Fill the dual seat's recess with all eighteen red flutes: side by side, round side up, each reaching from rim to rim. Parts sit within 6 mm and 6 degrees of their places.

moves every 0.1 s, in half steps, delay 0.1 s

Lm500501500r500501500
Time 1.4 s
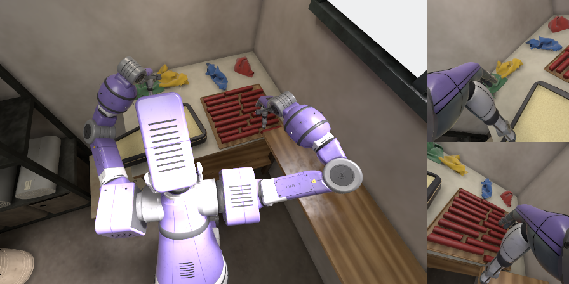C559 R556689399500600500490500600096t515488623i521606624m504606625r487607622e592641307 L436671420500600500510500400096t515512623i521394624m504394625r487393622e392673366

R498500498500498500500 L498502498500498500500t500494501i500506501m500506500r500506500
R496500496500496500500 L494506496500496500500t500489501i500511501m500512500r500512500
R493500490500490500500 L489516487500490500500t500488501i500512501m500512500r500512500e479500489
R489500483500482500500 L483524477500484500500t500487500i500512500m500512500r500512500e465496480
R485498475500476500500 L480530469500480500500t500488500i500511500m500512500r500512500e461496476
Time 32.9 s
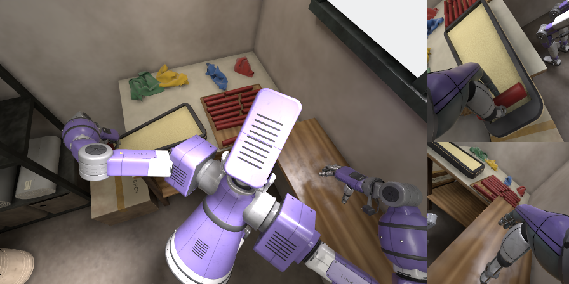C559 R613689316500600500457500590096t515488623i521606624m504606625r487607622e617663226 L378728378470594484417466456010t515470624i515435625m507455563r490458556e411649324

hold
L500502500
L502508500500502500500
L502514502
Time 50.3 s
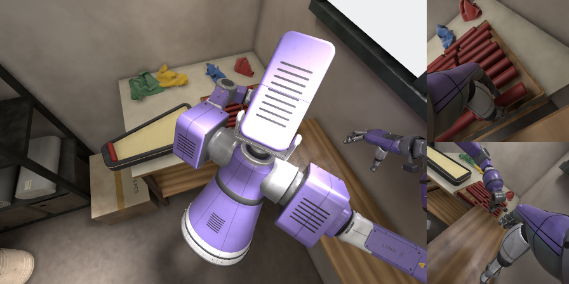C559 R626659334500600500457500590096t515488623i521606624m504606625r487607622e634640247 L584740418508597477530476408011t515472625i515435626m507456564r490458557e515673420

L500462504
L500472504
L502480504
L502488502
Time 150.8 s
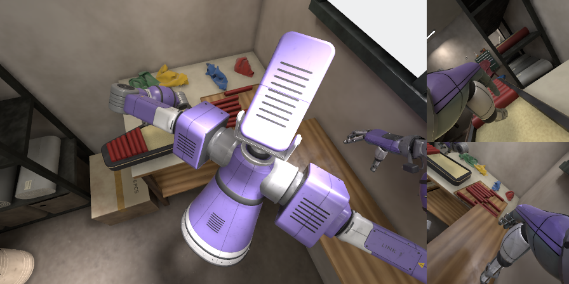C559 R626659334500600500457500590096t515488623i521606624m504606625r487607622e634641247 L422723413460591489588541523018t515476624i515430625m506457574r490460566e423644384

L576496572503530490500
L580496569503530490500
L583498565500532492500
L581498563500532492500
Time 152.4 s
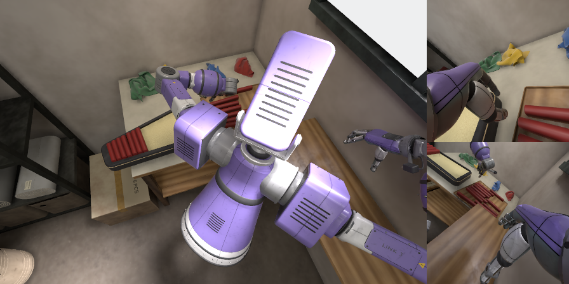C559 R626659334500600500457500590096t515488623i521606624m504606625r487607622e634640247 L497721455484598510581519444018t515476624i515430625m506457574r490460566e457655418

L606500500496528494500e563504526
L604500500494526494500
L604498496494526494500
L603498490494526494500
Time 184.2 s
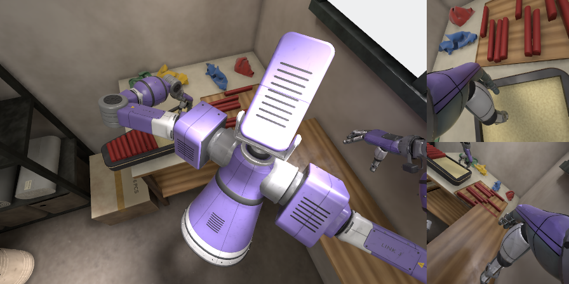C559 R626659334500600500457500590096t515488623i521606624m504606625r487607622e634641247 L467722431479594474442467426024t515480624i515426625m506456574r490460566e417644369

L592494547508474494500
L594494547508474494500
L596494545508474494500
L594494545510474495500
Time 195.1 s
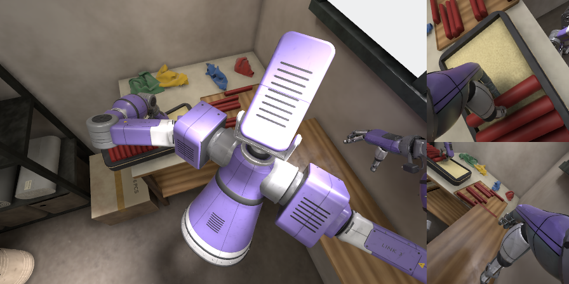C559 R626659334500600500457500590096t515488623i521606624m504606625r487607622e634640247 L431732406459588478422453458011t515471624i515435625m507455563r490457556e415643348

L498496500t500501500i500499500
L500496500t500501500i500498500
L500496500t500502500i500498500
Lt500503500i500497500
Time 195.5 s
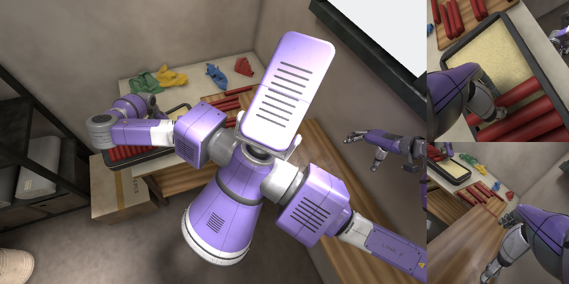C559 R626659334500600500457500590096t515488623i521606624m504606625r487607622e634640247 L431732406459588478422453458013t515472624i515434625m507455563r490457556e415643347

Lm500501505r500502504
Lt500502500i500498500m500501506r500503506
Lm500500506r500502508
L498500502t500501500m500500503
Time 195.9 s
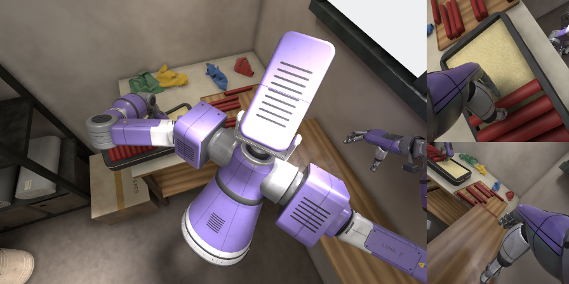C559 R626659334500600500457500590096t515488623i521606624m504606625r487607622e634640247 L430732406459588478422453458017t515475624i515430626m507456568r490460562e415643347

Lm500500502r500500504
L494500504m499500502
L492500504
L490498499m500500502
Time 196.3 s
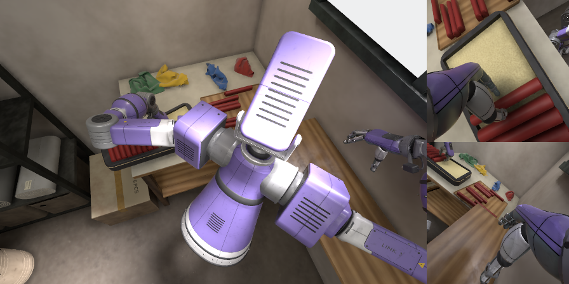C559 R626659334500600500457500590096t515488623i521606624m504606625r487607622e634640247 L429732407459588477422453458018t515476624i515430626m506456571r490460565e415643347

L490498495m500500502
L488500493m500500502
L488500493m500500502
L490500495
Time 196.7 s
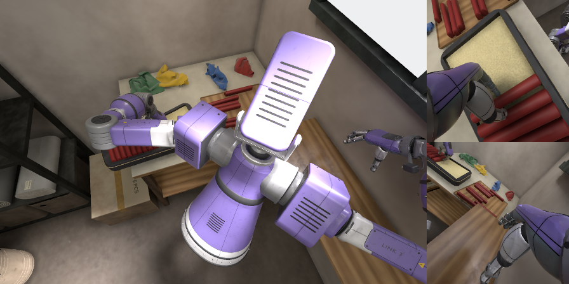C559 R626659334500600500457500590096t515488623i521606624m504606625r487607622e634640247 L427731406459588478422453458018t515476624i515430626m506456573r490460566e415642346

L492500498
Lm500500501
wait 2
L500498500
L502494502
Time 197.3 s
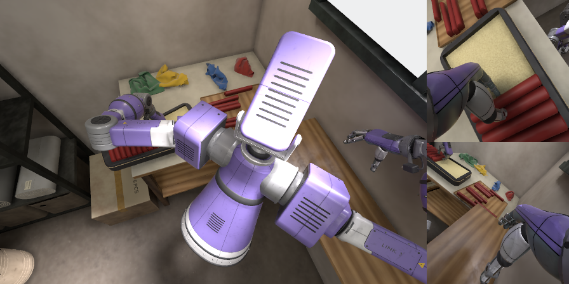C559 R626659334500600500457500590096t515488623i521606624m504606625r487607622e634640247 L426731406459588478422453458018t515476624i515430626m506456574r490460566e415642346

L506484502
L508474502
L512468505500502498500
L520466509500506498500e500498498
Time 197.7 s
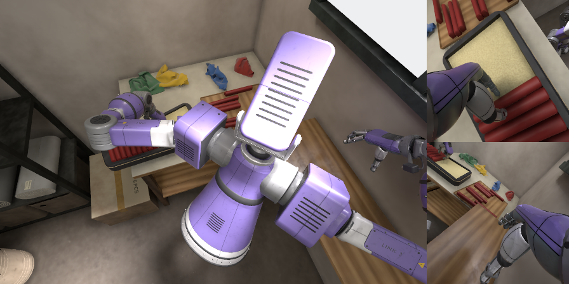C559 R626659334500600500457500590096t515488623i521606624m504606625r487607622e634640247 L427728406459588478422453458018t515476624i515430626m506456574r490460566e415641345

L537474516500516496500
L555482521502526494500
L567490526502532492500
L567492524502532492500
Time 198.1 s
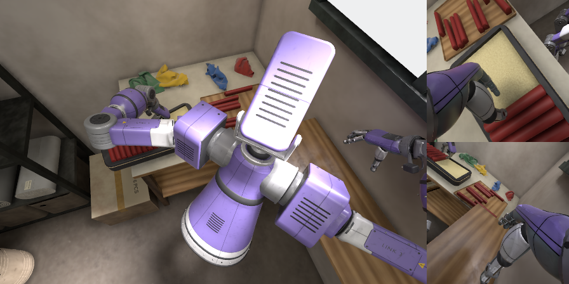C559 R626659334500600500457500590096t515488623i521606624m504606625r487607622e634640247 L436723410459590484416456469018t515476624i515430626m506456574r490460566e415641349

L573496522503534490500
L573498520503534490500e502516542
L575500522501534490500
L571498520500532492500
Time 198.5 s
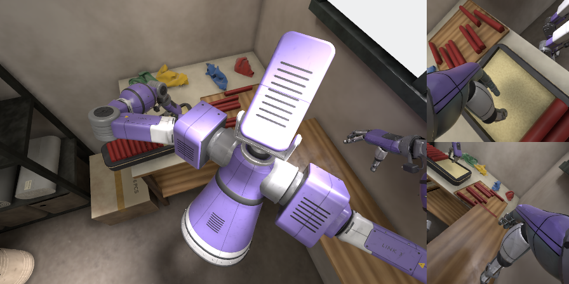C559 R626659334500600500457500590096t515488623i521606624m504606625r487607622e634640247 L449722414462592494409461487018t515476624i515430626m506456574r490460566e415643355

L569498520501532490500
L565498518501532490500
L563498516499534490500
L563498512498532492500e513516551
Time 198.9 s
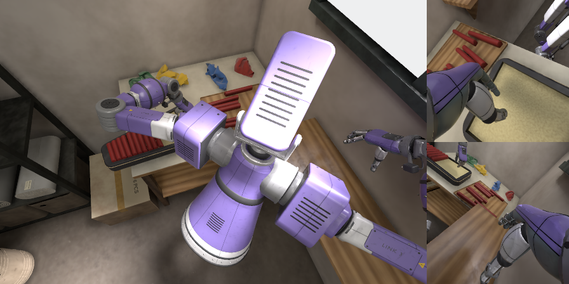C559 R626659334500600500457500590096t515488623i521606624m504606625r487607622e634640247 L465722419468595504406468512018t515476624i515430626m506456574r490460566e417645369

Re502504502 L564500510498532492500
L562502507499532490500
L560502507497532490500
L562498509496534492500
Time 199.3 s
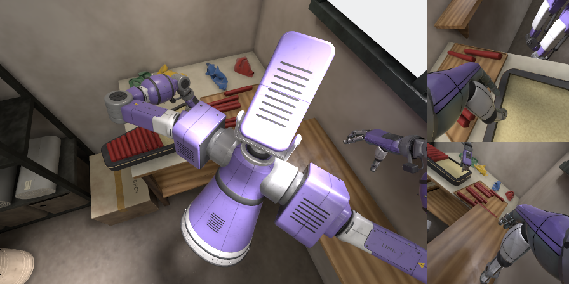C559 R626659334500600500457500590096t515488623i521606624m504606625r487607622e634641247 L477722421475596508409473532018t515476624i515430626m506456574r490460566e420648377

L562498509496534492500
L560498507496532492500
L560498503494532492500
L556498503494532494500
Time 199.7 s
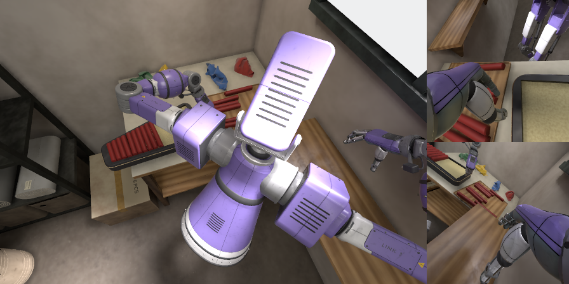C559 R626659334500600500457500590096t515488623i521606624m504606625r487607622e634641247 L490721423483598511418480554018t515476624i515430626m506456574r490460566e426649390

L558498503494534494500
L558498503494532494500
L558498503494532494500
L556498501492532494500
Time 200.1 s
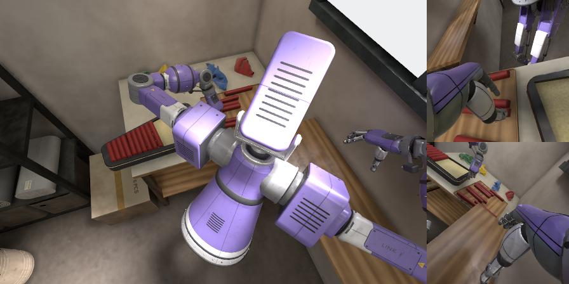C559 R626659334500600500457500590096t515488623i521606624m504606625r487607622e634641247 L503721423490599510432486572018t515476624i515430626m506456574r490460566e435649401

L558498501492534494500
L558496503492534496500
L560498505492532496500
L560500505492532496500
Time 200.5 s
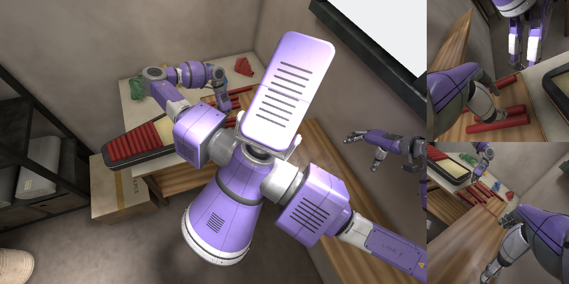C559 R626659334500600500457500590096t515488623i521606624m504606625r487607622e634641247 L515720424496600506451493587018t515476624i515430626m506456574r490460566e446651412

L556506505492532496500e572502540
Re500500500 L548512505494532498500
L534524504496520498500
L520540501498508500500
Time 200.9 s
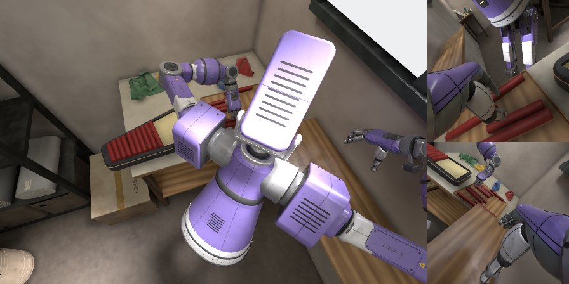C559 R626659334500600500457500590096t515488623i521606624m504606625r487607622e634640247 L526721425500600501472499596018t515476624i515430626m506456574r490460566e460652420

L510544499
L504550496e516512505
L502546498
L500542502
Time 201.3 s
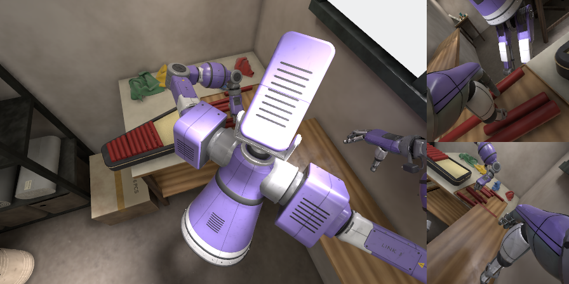C559 R626659334500600500457500590096t515488623i521606624m504606625r487607622e634641247 L529732424499600500476500597018t515476624i515430626m506456574r490460566e467656422

L498534502
L498524502
L500510500
hold
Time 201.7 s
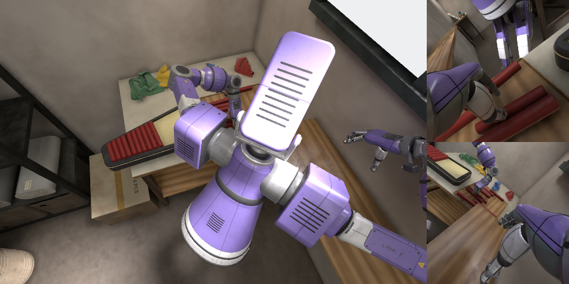C559 R626659334500600500457500590096t515488623i521606624m504606625r487607622e634641247 L529738425499600500475500597018t515476624i515430626m506456574r490460566e468658422

hold
L500500500
hold
L500504500
L500506502
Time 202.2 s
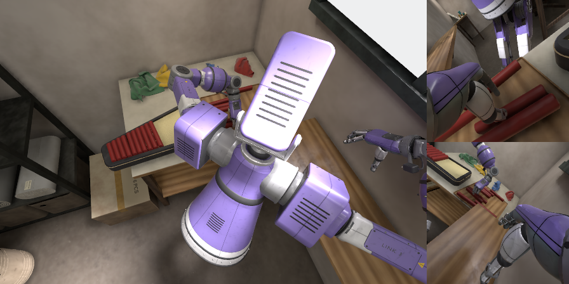C559 R626659334500600500457500590096t515488623i521606624m504606625r487607622e634641247 L529738425500600501475499597018t515476624i515430626m506456574r490460566e468658422

L498512502
L498514502
L498514500500502498500
L500510498
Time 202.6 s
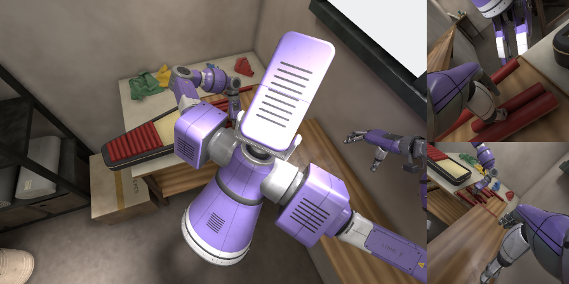C559 R626659334500600500457500590096t515488623i521606624m504606625r487607622e634641247 L529740425500600500475500597018t515476624i515430626m506456574r490460566e468659422

L502508494
L504506492
L505504490
L503504490
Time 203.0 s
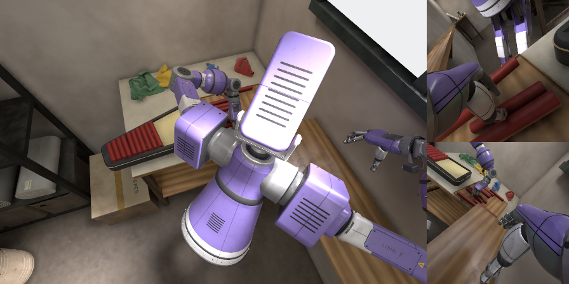C559 R626659334500600500457500590096t515488623i521606624m504606625r487607622e634641247 L530742424501600501476500597018t515476624i515430626m506456574r490460566e468660422

L501504490t500500501
L500506492
L500508496t501500501
L500510502498500500500
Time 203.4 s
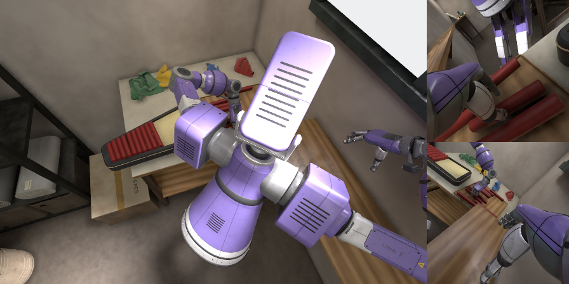C559 R626659334500600500457500590096t515488623i521606624m504606625r487607622e634641247 L530743422500600501476500597018t515476625i515430626m506456574r490460566e468661422

L498508506
L496508506
L498508504t500500499
L500506500
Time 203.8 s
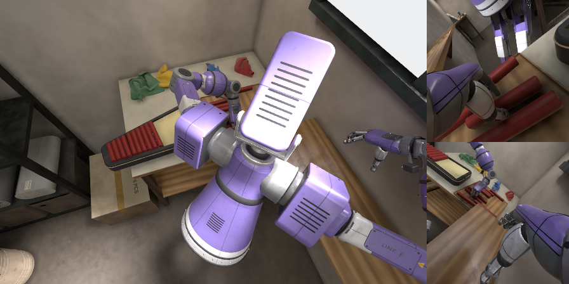C559 R626659334500600500457500590096t515488623i521606624m504606625r487607622e634641247 L529745423500600500476500597018t515477625i515430626m506456574r490460566e469661422

L500504500
L500502500
hold
hold
Lt500496500i500506500
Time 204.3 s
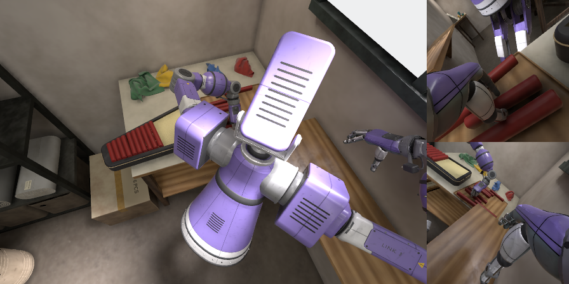C559 R626659334500600500457500590096t515488623i521606624m504606625r487607622e634641247 L530745423501600500476500597018t515477624i515430626m506456574r490460566e469662422

hold
Lt500496500i500506500
Lt499497500i500506500
Lt499499500i500503499
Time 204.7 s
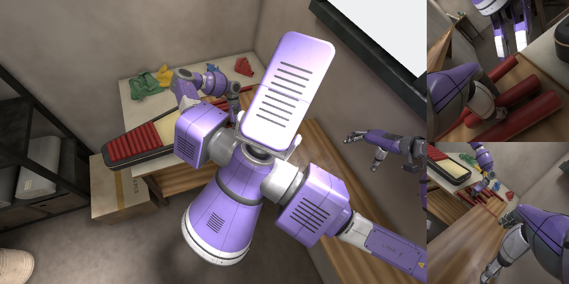C559 R626659334500600500457500590096t515488623i521606624m504606625r487607622e634641247 L530745423501600500476500597013t515473624i515435626m506456574r490460566e469662422

Lt500495499i501507498m500500498r500499499
Lt501491498i501508497m500500497r500500497
hold
Lt501490498i501509498m500500497r500500497
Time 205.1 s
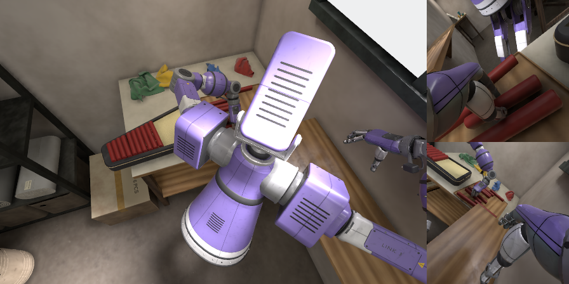C559 R626659334500600500457500590096t515488623i521606624m504606625r487607622e634641247 L530745423501600500476500597011t515473624i515437625m506456572r490460564e469662422

Lm500500497r500500497
Lm500500497
Lt501491498m500500497r500500497
hold
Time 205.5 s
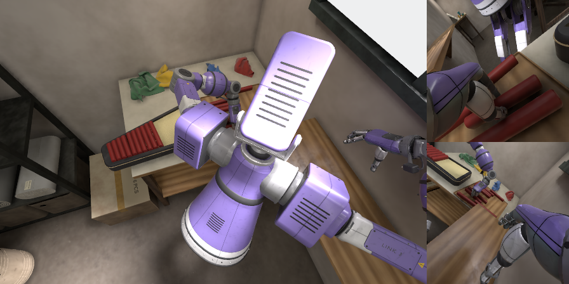C559 R626659334500600500457500590096t515488623i521606624m504606625r487607622e634641247 L529745423501600500476500597011t515473624i515437626m507456568r490460560e469662422

L500496500m500500497r500499497
L500488500
L500476500m500500497
L500466500m500500497r500499499e492480500
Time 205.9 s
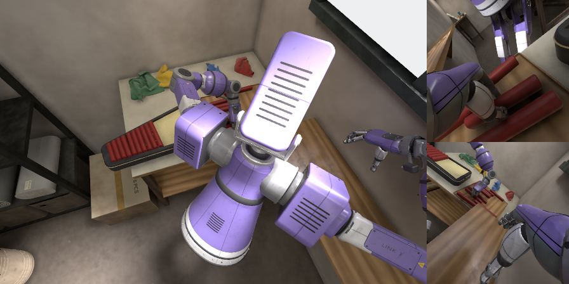C559 R626659334500600500457500590096t515488623i521606624m504606625r487607622e634641247 L529744423500600500476500597011t515473624i515437626m507456566r490459557e469661422

L500458500
L502452500
L500448500m500499499r500499499
L500442500
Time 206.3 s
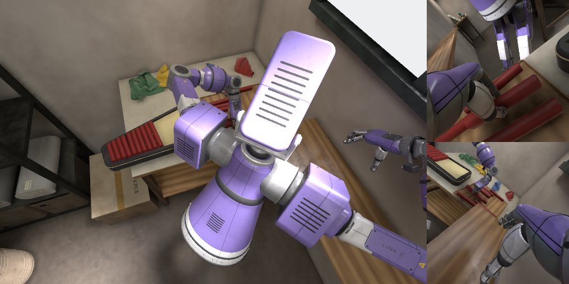C559 R626659334500600500457500590096t515488623i521606624m504606625r487607622e634640247 L530735423501600500476500597011t515473624i515437626m507456563r490458556e467658422

L498444500
L494450500
L486458501502494502500
L476470501504484502500
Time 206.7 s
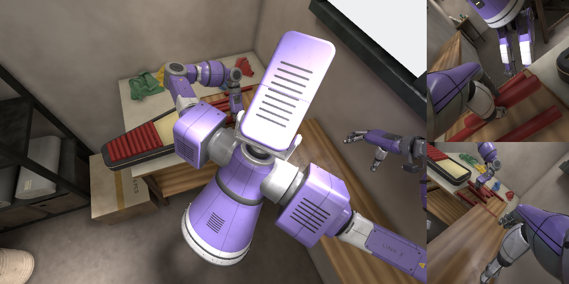C559 R626659334500600500457500590096t515488623i521606624m504606625r487607622e634640247 L529724423501600500476500597012t515473624i515437626m507455562r490457556e463654421

L464482502506476502500
L456492502506470502500
L450498501506468502500
L446500499508466504500
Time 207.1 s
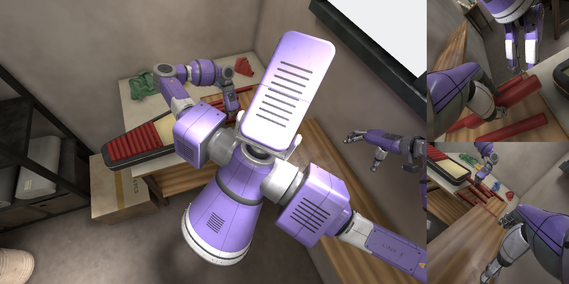C559 R626659334500600500457500590096t515488623i521606624m504606625r487607622e634640247 L521720423498600504459495591012t515473624i515437626m507455562r490457556e453651416

L446500499508466504500
L448500501508466504500
L448500503506468506500
L448500503506468506500
